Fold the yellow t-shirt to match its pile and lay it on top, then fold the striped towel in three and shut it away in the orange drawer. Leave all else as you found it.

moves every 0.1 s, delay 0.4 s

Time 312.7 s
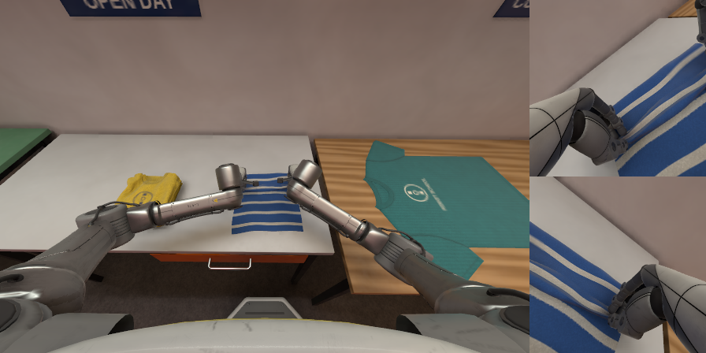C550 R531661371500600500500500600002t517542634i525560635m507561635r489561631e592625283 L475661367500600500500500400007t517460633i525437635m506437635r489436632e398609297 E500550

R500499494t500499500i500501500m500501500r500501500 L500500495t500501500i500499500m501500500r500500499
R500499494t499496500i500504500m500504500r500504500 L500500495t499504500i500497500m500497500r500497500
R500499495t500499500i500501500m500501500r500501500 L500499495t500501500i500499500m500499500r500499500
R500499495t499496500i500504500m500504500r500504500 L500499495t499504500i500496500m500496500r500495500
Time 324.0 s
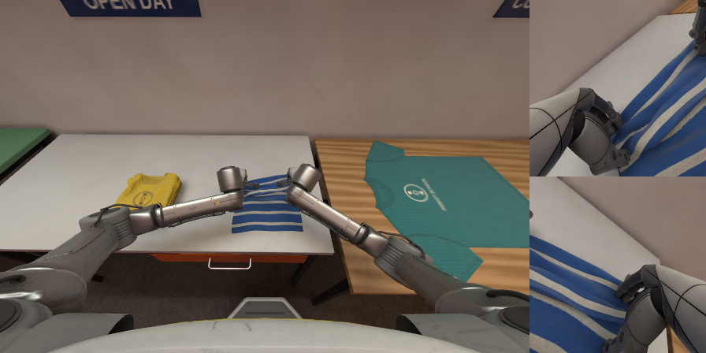C550 R531664371500600501500499600069t512508634i525594636m507593635r488594631e591626281 L475664368500600500501500400030t515473633i525425635m506427635r489432631e399610296 E500550

L500502507r500492500
L499502508
L499502509m501498501
L499502510
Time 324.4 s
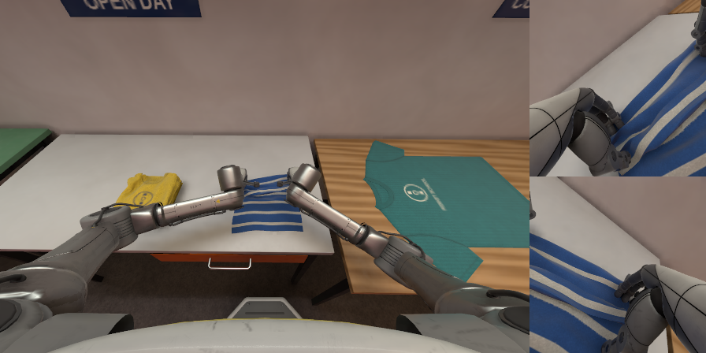C550 R531664371500600501500499600072t511507634i525595636m507595635r488596631e591627281 L476664370500600500501500400036t514477634i525424635m506425635r489427631e400610297 E500550

L499502510t500497501i500499501
L499502509t500494500i500501500m500501500r500503500
Rm499500501 L499502508t501487498i499505499m499503499r500505500
L499502507t501483497i499508499m499505499r500506500
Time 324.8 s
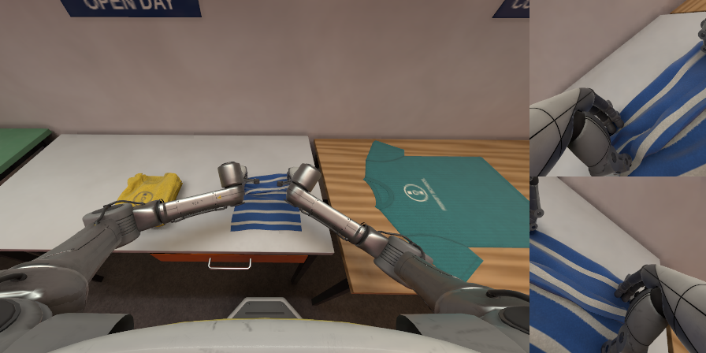C550 R531664371500600501500499600073t511506634i525595636m507596635r488596631e591626281 L476664373500600500500500400041t514480634i525422635m507422635r489421632e401610298 E500550

L500502505t501490498i499505499m500503499
L500501504t499497500i500501500m500501500
R501498498 L500498502t499504501i500498501m500498501r500499500
R501495498499500500500m501500500 L500495500t498507501i501496501r500497500
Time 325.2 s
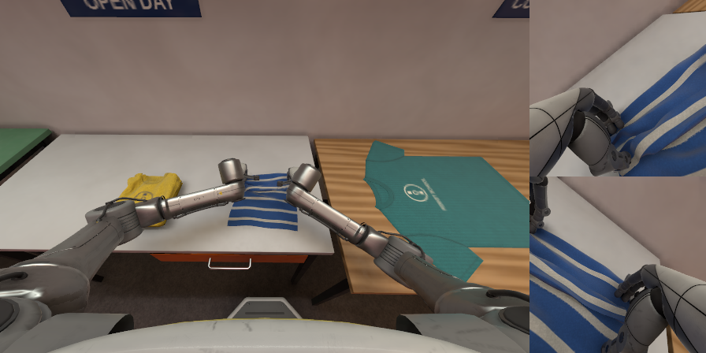C550 R531664371500600501500499600073t511506634i525595636m506597636r488596631e591627281 L475664377499600499500499400033t515473633i525425635m506424635r489425632e402609300 E500550

R500490499 L500489500t498511502i501492501m500494501r500492500
R499484499t500501500m501499499r500498500 L500483499t498510501i501492500m500494500r500492500e497492506
R500479499t500502500r500497500 L500479499i500494500e496489507
R500477499t500510500i500496500m500497499r500495500 L500477499
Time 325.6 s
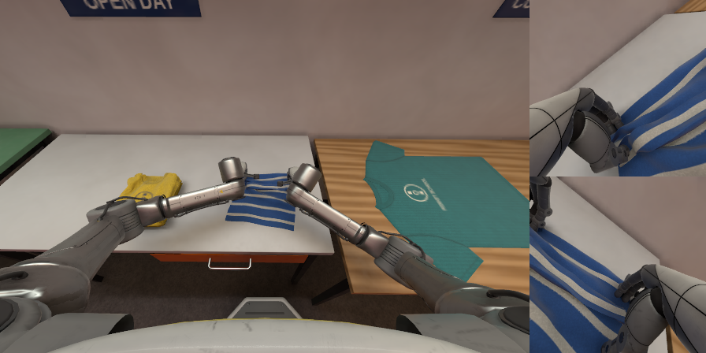C550 R531663370500600501500499600073t511506634i525595636m506596636r488596631e592626281 L475664378499600500500500400025t516468633i524427635m506425635r489427632e403608301 E500550

R500480499t500502500i500498500m500497500r500498500 L501480499
R500486499t500501500i500499500m500499500 L501486499t500501500
R500492499t500509499i500495500m500496500 L500492499
Rt500499500i500499500m500499500
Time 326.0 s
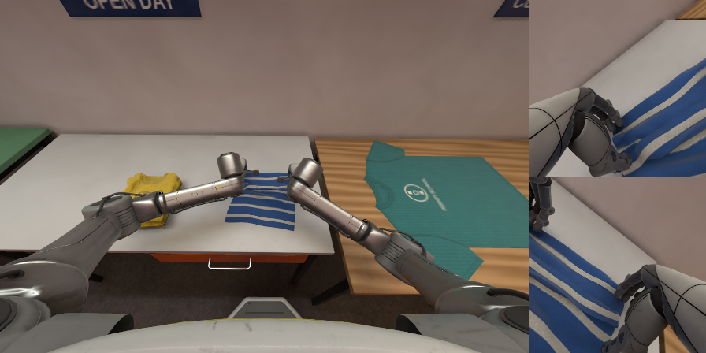C550 R531657370500600500500500600071t512507634i525595636m507595635r488594631e592625283 L475657378500600500500500400044t514479634i525419635m506419635r489418632e401606302 E500550

Ri500499500
hold
R500499500t500499500i500499500m500498500r500499500 Lt500499500i500501500
R500499503t500501500m500498500 L500499502
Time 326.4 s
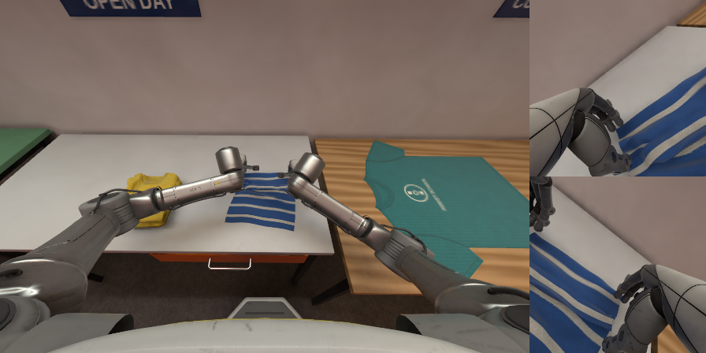C550 R531652370500600500500500600060t513515634i525591636m507592635r488592631e592624284 L475652378500600500501500400045t514480634i525418635m506419635r489418632e401604303 E500550

R500499508r500498500 L500499505t500498500m500501500r500502500
R500500513t501504500i500496500m500496500r500496500 L500500509t500497500i500501500
R499501517t500504500i500499500m500499500r500494500 L500501511t501491499i500505500m500503500r500504500
R499503520t501512499i500494499m500497500 L500502513500500499500t500498500i500502500
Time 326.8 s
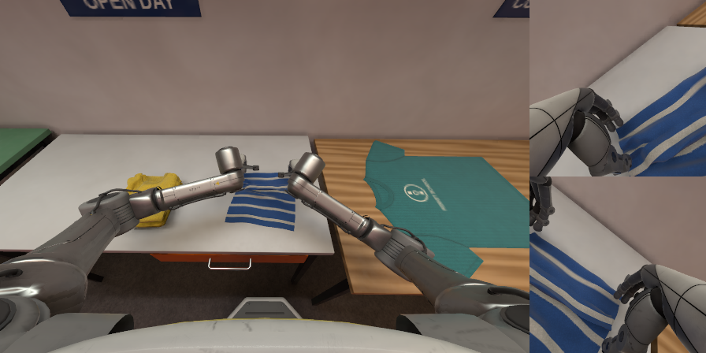C550 R531652370500600500500500600064t512511634i525591636m507591635r488592631e592624284 L475652378499600500500500400045t514480634i525419635m506419635r489418632e401604303 E500550

R499503522t500501500i500498500r500499500 L500504513t500497500i500504500m500504500r500504500
R499505522t500502500i500495500m500494500r500497500 L499505513t500502500i500501500m500501500r500503500
R500506521t500502500i500494500m500492500r500494500 L500506512t500495499i500503500m500501500r500504500
R500508519t501508500i500491500m500490500r500490500e494493512 L500508511t500500501i500501500m500501500r500502500
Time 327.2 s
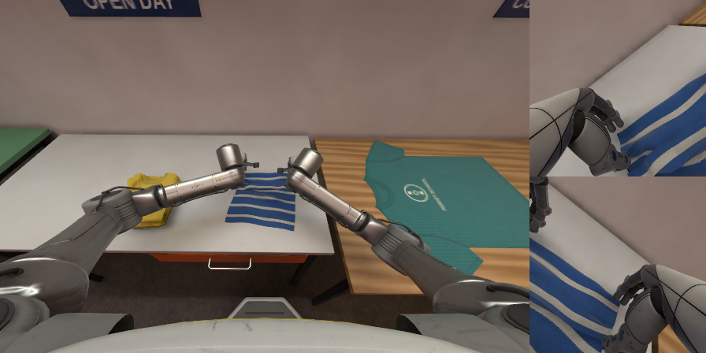C550 R530652377500600499500501600057t513514634i525588636m507588635r488587631e590622288 L475653382500600500500500400037t515474634i525422635m506421635r489421632e402603305 E500550

R500510518t502510500i500490500m500489500r500489500 L500511509t500497500i500504500m500504500r500502500
R500513513t500504500i500497500m500499500r500495500 L499512506m500504500
R500514507t501512497i500493498m500497499r500496500 L500513503t500497499i500501500m501500500r500501500e506501502
R500512502t500499500i500498500m500498500 L500511500t501489498i499504499m500502499e505501501
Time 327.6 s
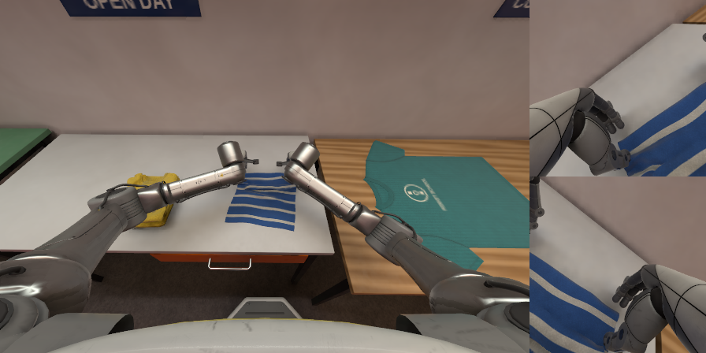C550 R530655386500600499500501600046t513519634i525581635m507581635r488582631e587620293 L475655388500600500500500400033t515473634i525424635m506423635r489425632e405603306 E500550

R500509499t500502500i500498500 L500508499t499500500i500501500m500500501
R500504499t500503500i500498500m500499500 L500504499t500493498i500505499m500503499
R500501499t500498501i500500501m500499500 L500501499t499505502i501499501m500500501
Rt500499500i500501500 Lt499504501m500501500
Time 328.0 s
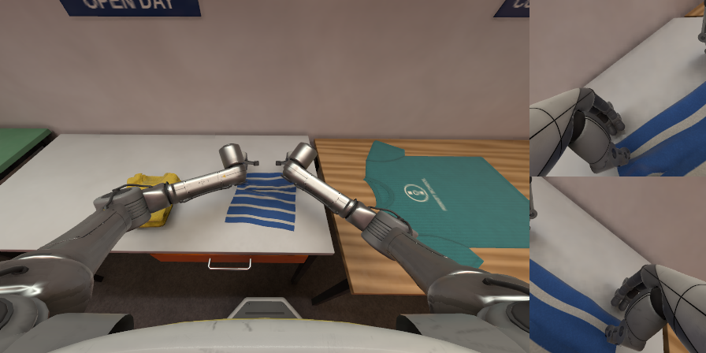C550 R530661391500600499500501600027t515530633i525573635m507575635r488574631e585619295 L475661391500600500500500400028t515471634i525427635m507425635r489427631e407603306 E500550

Rt500508498i500495499m500496499
Rt500501500i500500499m500500501 Li500499500
Rt500499501i500501501m500501501
Ri500503501m500502501
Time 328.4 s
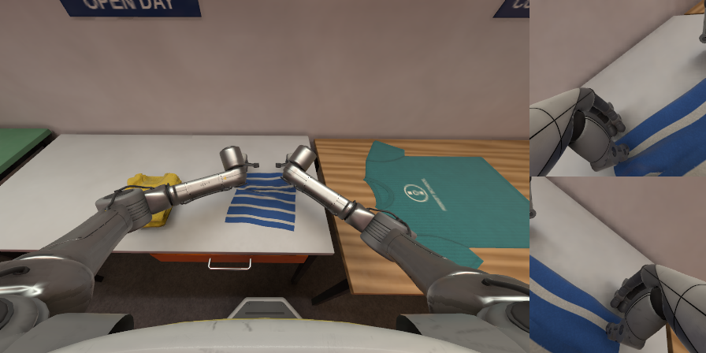C550 R530663391500600500500500600026t515530634i525572636m507573635r488572631e584619295 L475663391500600500500500400023t516467634i525430635m507427635r489427631e408604306 E500550

L499498499
hold
L500499499
hold
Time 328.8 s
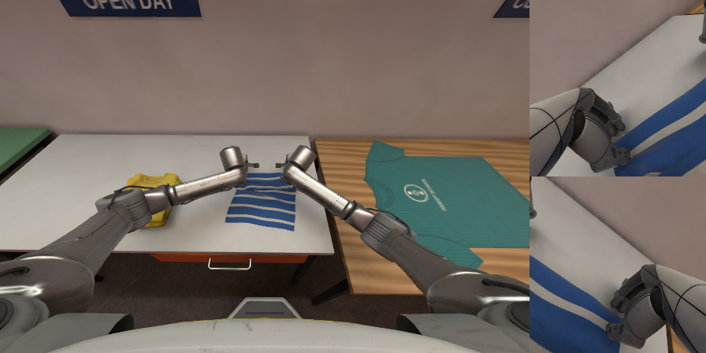C550 R530663391500600500500500600023t515531634i525571635m507572636r488572631e584619295 L475663391500600500500500400027t515471634i525428635m506427635r489427631e408604306 E500550

hold
R500501499 L500501499
R500503499 L500503499
R499503499 L500503499
R499503499 L500503499
hold
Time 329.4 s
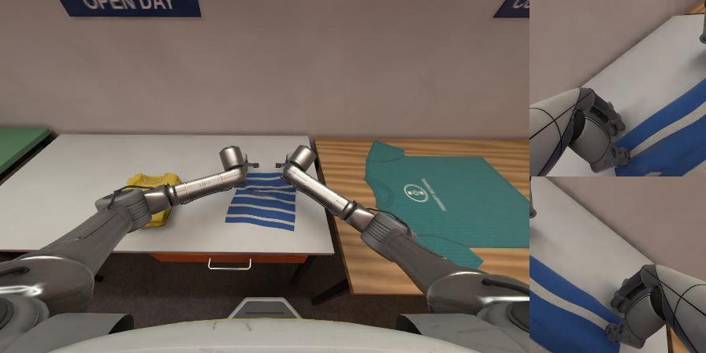C550 R530663391500600500500500600026t515529634i525572635m507572636r488572631e584619295 L475663391500600500500500400027t515471634i525428635m506428635r489427631e408604306 E500550

hold
hold
Rt500502500i500498500m500497500r500498500 L500502499t500499500i500502500m500502500r500502500
Rt500505499m500498499r500495500 Lt500498500m500501500r500505500
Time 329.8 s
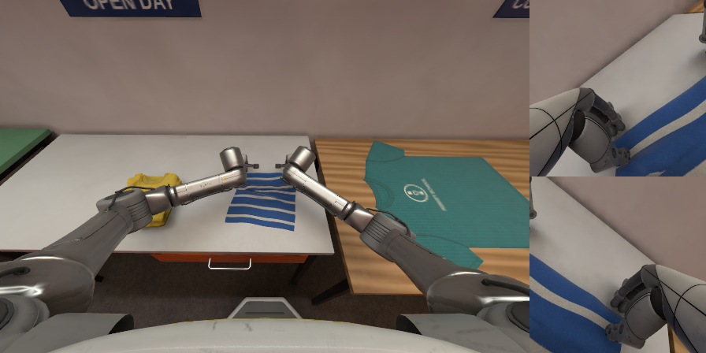C550 R530664392500600500500500600027t515529634i525572635m507572636r488572631e583620295 L475664391500600500500500400027t515471634i525428635m506428635r489427631e408605306 E500550

Rt501513497i499493498m500496498r500494500 Lt501490498i499506499m500503499r500506500
Rt500503500i500497500m500497500r500498500 Lt500498500i500502500m500502500r500502500
R501502499t500502500i500498500m500499500r500497500 Lm500501500r500502500
Rt500508498i500495499m500497500r500497500 Lt500493499i500504499m500502500r500503500
Rt501519493i499488496m500494498r500496500 L499502499t501483495i499511497m500505498r500504500
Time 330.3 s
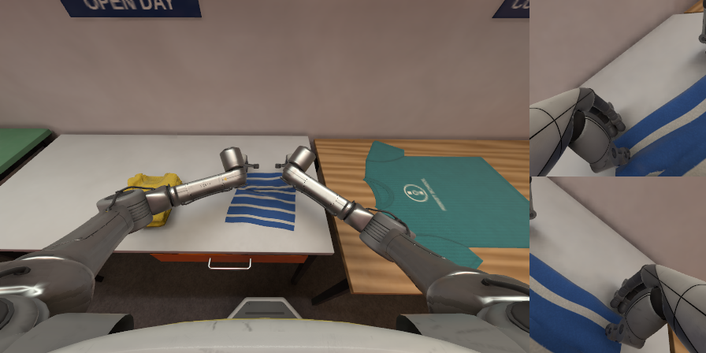C550 R530664392500600500500500600024t515530634i525571636m507570635r488570631e583619296 L475664391500600500500500400025t515470634i525429635m506429635r489429632e408605306 E500550

Rt502520493i499488496m500493498r500497500 Lt502478492i498513495m500507497
Rt501515494i499491497m500494498r500497500 Lt501482493i498511496m500507498r500503500
Rt500512495 Lt500489495
Rt500512495i499491497m499496499r500498500 Lt500489496i499508498r500502500
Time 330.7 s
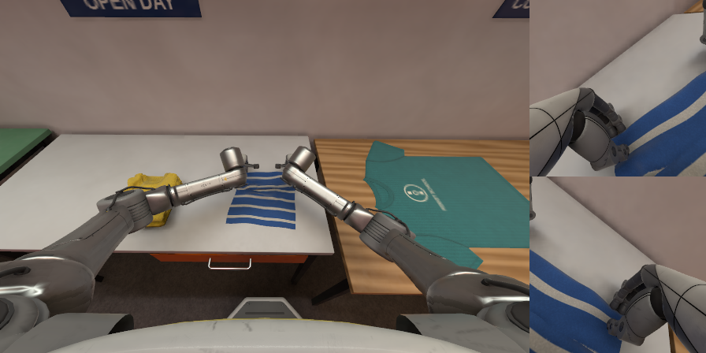C550 R530664392500600500500500600013t517538633i524566635m507568635r488566632e583620295 L475664391500600500500500400018t516466633i525432635m506431635r489433632e408605306 E500550

Rt500512495i499490497r500498500 Lt500489496i499509498m500503500r500502500
Rt500513495r500498500 Lt500488495i499510497r500502500
Rt500513495i498489497m500496499r500498500 Lt500487495i499511497m500503500r500503500
Rt501514494i498489496r500498500 Lt501486494i499511496m500503499r500503500
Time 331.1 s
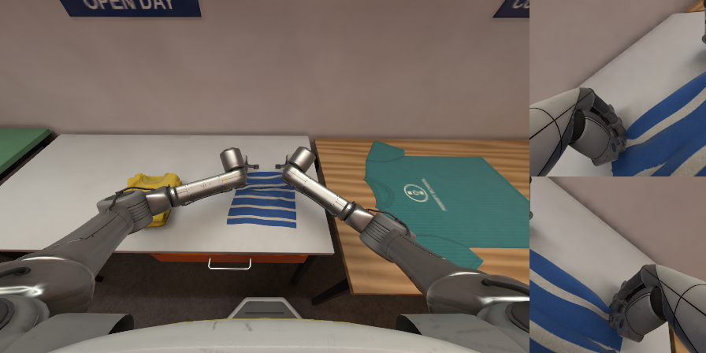C550 R530665391500600500500500600000t518547630i524561633m507562633r488562632e583620295 L475665391500600500500500400000t518453630i524439633m506438633r489437632e408605306 E500550

Rt501514494i498488496m500495499 Lt501486494
Rt501515494r500498500 Lt501485494i498512496m500503499r500502500
Rt501515494 Lt501485494
Rt501516493i498488495m500495498 Lt501485494
Rt501516493i498487495r500499500 Lt501484494i498513495m499504499r500501500
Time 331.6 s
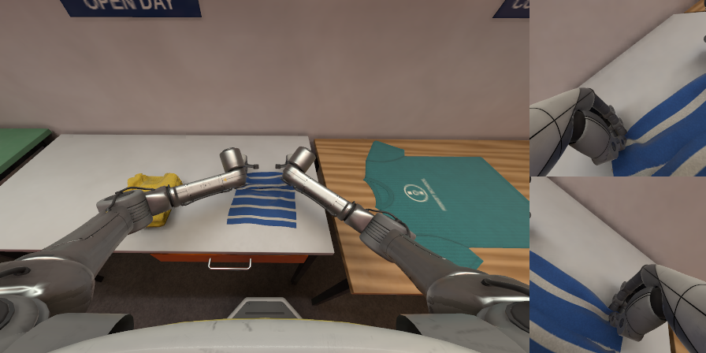C550 R530664391500600500500500600000t518547631i525561634m506560634r489559632e583620295 L475665391500600500500500400000t518453631i524440634m507441633r489441632e408605306 E500550

Rt501516493 Lt501484494r500501500
Rt501516493 Lt501484494r500502500
Rt501516493 Lt501484493i498515494m500504498
Rt501516493 Lt501484493r500502500
Rt501516493 Lt501484493m500505498
Rt501516493 L500502499t501484493
Rt501516493 Lt501484493
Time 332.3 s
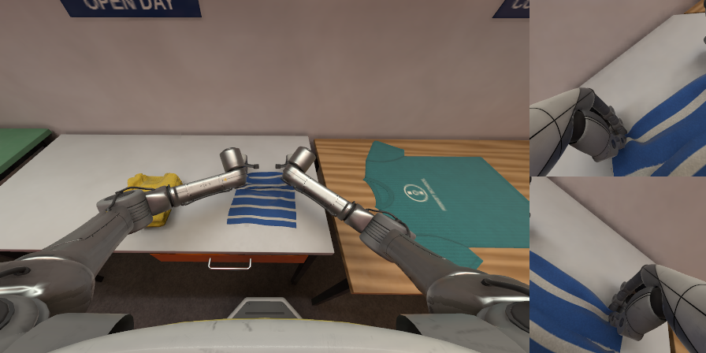C550 R530664392500600500500500600000t518547631i525560635m506560634r489557632e583620295 L475664391501600500500500400000t518452631i524439635m506442634r489444632e408605306 E500550

Rt501516493 Lt501484493
Rt501516493 Lt501484493
Rt501516493 Lt501484493
Rt501516493 Lt501484493i497516494
Rt501516493 Lt501484493
Rt501516493 Lt501484493
Rt501516493 Lt501484492r500501500
Rt501516493 Lt501483492m500506498
Rt501516493 Lt501483492
R500500499t501516493 L499500499t501483493
R500496499t501516493 L499497499t501483492i497516493
R500491498t501516493 L500491499t501483492
R500484498t501517493 L500484498t501483492i497517493
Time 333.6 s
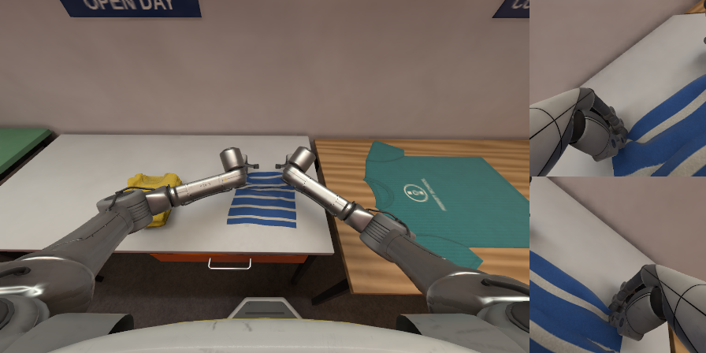C550 R530664392500600500500500600000t518547631i525560635m506560634r489557632e583620295 L475664391501600501500501400000t518451632i525440636m506442634r489446632e408605306 E500550

R500479498t501517493m500495498 L501479497t501483492
R500475497t501517493 L501476497499500501500t501483492
R501473497t501517493m500494498r500499500 L501473498t501483492
R501474496t501517493i498486495 L500472497t501483492
R501475495t501517493 L499474495t501483492e493488506
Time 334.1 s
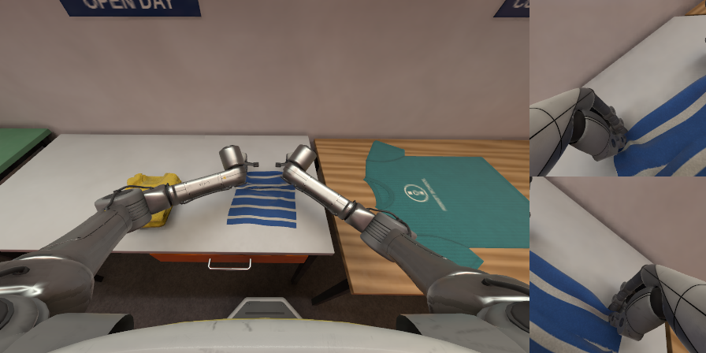C550 R530661391500600500500500600000t518547631i525560635m506560634r489557632e584619295 L475661391500600500501500400000t519451632i525439636m506442635r489446632e407604306 E500550

R500474493t501518492r500499500e506492507 L500474492t501483492e493488506
R500473492t501518492i497486494m500493497 L500474492t501483492
R501473491t501518492r500499500 L500474491t501483492
R501474490t501518492 L500475490t501483492
